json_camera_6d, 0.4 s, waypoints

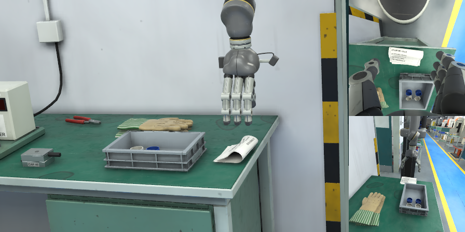R 200 -21 1658, 10 96 28, -35 29 -89, 144, tips 0 -84 177, 30 83 179, 0 83 179, -30 83 179. Camera 1418, -10 -96 -27
{"arm": {"position": [0.200, -0.021, 1.658], "rotation": [0.932, 0.013, -0.363, -0.350, 0.293, -0.890], "gripper": 0.144, "thumb": [0.000, -0.084, 0.177], "index": [0.030, 0.083, 0.179], "middle": [0.000, 0.083, 0.179], "ring": [-0.030, 0.083, 0.179]}}

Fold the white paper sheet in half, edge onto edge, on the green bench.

{"arm": {"position": [0.209, -0.070, 1.637], "rotation": [0.931, 0.009, -0.364, -0.350, 0.294, -0.889], "gripper": 0.152, "thumb": [0.000, -0.093, 0.176], "index": [0.030, 0.090, 0.178], "middle": [0.000, 0.090, 0.178], "ring": [-0.030, 0.090, 0.178]}}
